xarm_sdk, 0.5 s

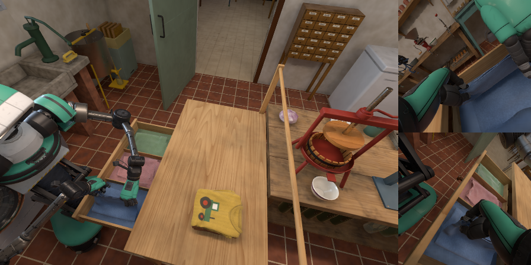R 376 -4 793, 2 -17 -98, -14 97 -18, 0, tips 13 40 124, 23 50 126, 4 54 125, -13 48 122, -28 90 109. L 546 21 786, 3 -17 -98, -13 98 -18, 0, tips 15 -38 125, 24 -49 125, 5 -49 126, -12 -47 122, -27 -49 110. Base. Camera 951 -181 1732, -19 62 -76, 94 35 5
right.set_servo_cartesian([376.0, -4.1, 792.5, -169.8, 0.0, -172.0])
right.set_gripper_position(0)
right.move_thumb(13.1, 39.7, 124.1)
right.move_index(22.9, 49.8, 125.6)
right.move_middle(3.9, 54.1, 124.8)
right.move_ring(-12.8, 47.8, 122.3)
right.move_little(-27.9, 90.3, 108.9)
left.set_servo_cartesian([546.5, 20.5, 785.9, -169.9, 0.3, -172.1])
left.set_gripper_position(0)
left.move_thumb(15.1, -38.3, 125.0)
left.move_index(24.0, -49.4, 125.5)
left.move_middle(4.5, -49.1, 125.9)
left.move_ring(-12.2, -47.2, 121.8)
left.move_little(-27.4, -48.9, 109.7)
base.move(0.0, 0.0, 0.0)

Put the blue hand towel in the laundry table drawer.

right.set_servo_cartesian([371.4, 29.3, 750.2, -165.8, 0.0, -172.0])
right.move_thumb(16.4, 55.3, 118.2)
right.move_index(20.0, 37.7, 120.5)
right.move_middle(4.1, 51.4, 123.5)
right.move_ring(-12.6, 46.9, 121.8)
right.move_little(-27.5, 90.3, 109.0)
left.set_servo_cartesian([542.7, 52.1, 745.4, -165.8, 0.3, -172.1])
left.move_thumb(16.7, -58.6, 117.3)
left.move_index(20.3, -37.9, 120.8)
left.move_middle(4.8, -43.2, 122.9)
left.move_ring(-12.2, -47.6, 121.8)
left.move_little(-27.5, -48.8, 109.7)
base.move(0.0, -0.1, 0.0)
